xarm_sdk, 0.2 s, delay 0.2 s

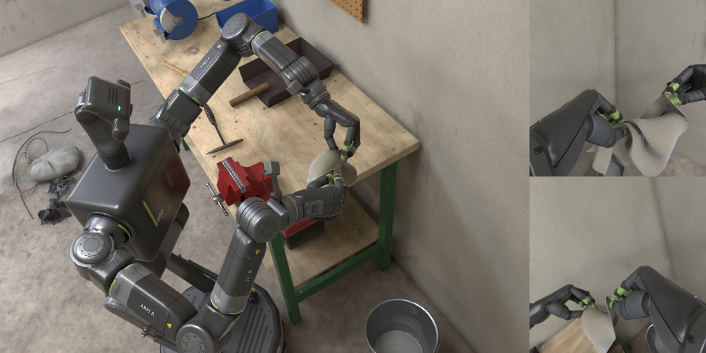R 535 29 1313, 1 90 -44, 100 -2 -1, 0, tips 15 39 125, 19 52 126, 5 50 126, -12 47 122, -28 49 110. L 535 136 1271, 11 -62 -78, -99 -1 -13, 1, tips 14 -33 124, 21 -49 125, 5 -49 126, -13 -48 122, -27 -49 109. Camera 710 -629 2144, -30 58 -76, 95 28 -16
right.set_servo_cartesian([534.7, 28.8, 1312.9, -179.3, -64.0, 88.4])
right.set_gripper_position(0)
right.move_thumb(15.1, 38.8, 124.8)
right.move_index(18.7, 51.7, 125.7)
right.move_middle(4.6, 49.6, 126.4)
right.move_ring(-12.4, 46.6, 122.0)
right.move_little(-27.9, 49.3, 109.6)
left.set_servo_cartesian([534.6, 136.0, 1271.2, -170.4, -37.7, -95.0])
left.set_gripper_position(9)
left.move_thumb(14.0, -33.0, 124.5)
left.move_index(21.3, -48.6, 125.1)
left.move_middle(5.2, -49.5, 125.8)
left.move_ring(-12.7, -48.2, 121.8)
left.move_little(-27.1, -48.8, 109.3)

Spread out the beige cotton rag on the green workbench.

right.set_servo_cartesian([525.3, 41.7, 1324.3, -188.8, -40.9, 97.9])
right.set_gripper_position(3)
right.move_thumb(19.3, 70.6, 109.3)
right.move_index(19.6, 33.8, 117.8)
right.move_middle(4.9, 39.6, 120.6)
right.move_ring(-12.4, 46.5, 122.0)
right.move_little(-27.8, 49.8, 109.6)
left.set_servo_cartesian([526.2, 131.4, 1238.6, -176.2, -42.6, -92.7])
left.set_gripper_position(0)
left.move_thumb(18.6, -64.1, 110.8)
left.move_index(19.1, -31.6, 117.3)
left.move_middle(5.0, -40.6, 121.1)
left.move_ring(-12.4, -47.7, 121.1)
